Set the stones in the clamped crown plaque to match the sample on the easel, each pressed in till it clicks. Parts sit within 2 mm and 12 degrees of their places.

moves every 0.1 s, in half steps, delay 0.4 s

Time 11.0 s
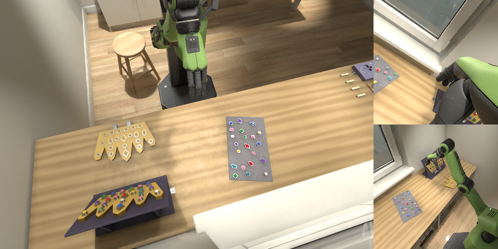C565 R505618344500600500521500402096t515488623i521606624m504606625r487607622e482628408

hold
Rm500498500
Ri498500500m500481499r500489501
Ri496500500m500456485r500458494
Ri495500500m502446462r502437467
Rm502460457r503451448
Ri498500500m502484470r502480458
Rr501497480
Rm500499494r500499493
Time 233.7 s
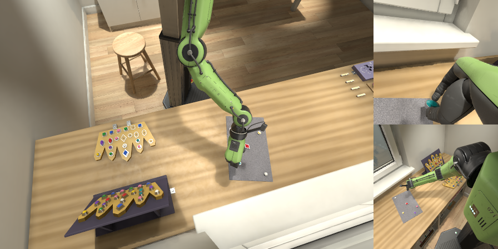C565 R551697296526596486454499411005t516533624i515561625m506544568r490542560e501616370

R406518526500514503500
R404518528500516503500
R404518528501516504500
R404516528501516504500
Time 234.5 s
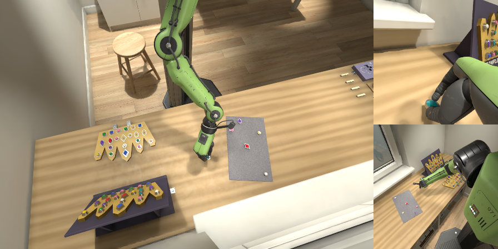C565 R515704305519596481438497421005t516533624i515561625m506544568r490542560e481611373

R400506535501514504500
R399502538501514502500
R401500540501516502500
R400500543500516503500
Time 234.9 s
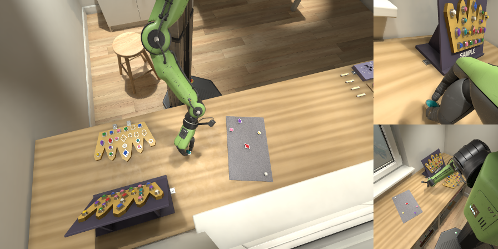C565 R494706312515597480430496429005t516533624i515561625m506544568r490542560e471606375

R400500543502518503500
R400500543501518502500
R403500543501518502500
R404502545501518502500
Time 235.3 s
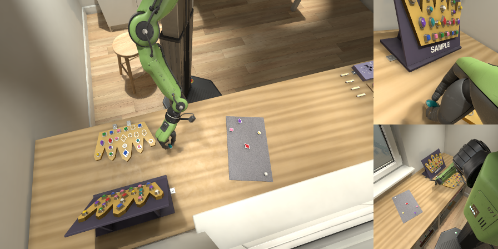C565 R470706321510597479422495438005t516533624i515561625m506544568r490542560e462600378

R407502545501518502500
R412502546500518500500
R424504545500520500500
R441506538499518498500
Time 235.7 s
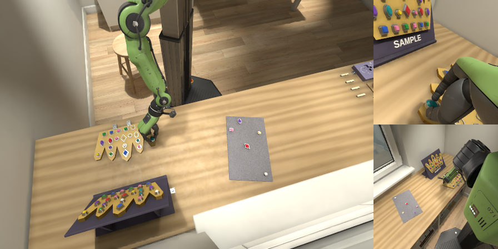C565 R452706329507597478415494448005t516533624i515561625m506544568r490542560e456596383

R459508529499514498500
R479504515
hold
hold
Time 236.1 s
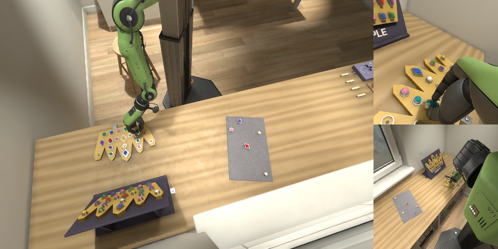C565 R435707338505597476409495460005t516533624i515561625m506544568r490542560e452595388

hold
hold
R503510488499500496500
R506520474497500492500
R505522479496504495500
